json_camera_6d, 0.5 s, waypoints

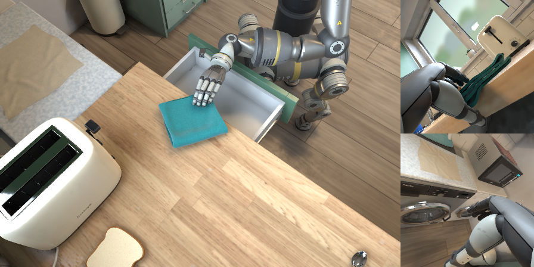R -137 -586 931, 3 43 90, -100 10 -1, 81, tips 13 -10 103, 18 89 104, 3 89 105, -11 90 102, -24 88 86. L 1 -95 916, -30 92 24, 27 -16 95, 65, tips 13 -3 107, 18 -80 107, 3 -82 105, -10 -80 102, -22 -80 90. Camera 1696, -4 -43 -90
{"right": {"position": [-0.137, -0.586, 0.931], "rotation": [0.094, 0.896, -0.435, -0.995, 0.098, -0.013], "gripper": 0.081, "thumb": [0.013, -0.010, 0.103], "index": [0.018, 0.089, 0.104], "middle": [0.003, 0.089, 0.105], "ring": [-0.011, 0.090, 0.102], "little": [-0.024, 0.088, 0.086]}, "left": {"position": [0.001, -0.095, 0.916], "rotation": [-0.914, -0.350, 0.205, 0.274, -0.161, 0.948], "gripper": 0.065, "thumb": [0.013, -0.003, 0.107], "index": [0.018, -0.080, 0.107], "middle": [0.003, -0.082, 0.105], "ring": [-0.010, -0.080, 0.102], "little": [-0.022, -0.080, 0.090]}}

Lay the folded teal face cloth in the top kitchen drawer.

{"right": {"position": [-0.137, -0.586, 0.932], "rotation": [0.094, 0.896, -0.435, -0.995, 0.098, -0.013], "gripper": 0.081, "thumb": [0.013, -0.010, 0.103], "index": [0.018, 0.089, 0.104], "middle": [0.003, 0.089, 0.105], "ring": [-0.011, 0.090, 0.102], "little": [-0.024, 0.088, 0.086]}, "left": {"position": [0.003, -0.103, 0.909], "rotation": [-0.914, -0.349, 0.209, 0.268, -0.131, 0.954], "gripper": 0.049, "thumb": [0.013, -0.011, 0.105], "index": [0.017, -0.068, 0.106], "middle": [0.004, -0.073, 0.105], "ring": [-0.010, -0.071, 0.102], "little": [-0.023, -0.071, 0.091]}}
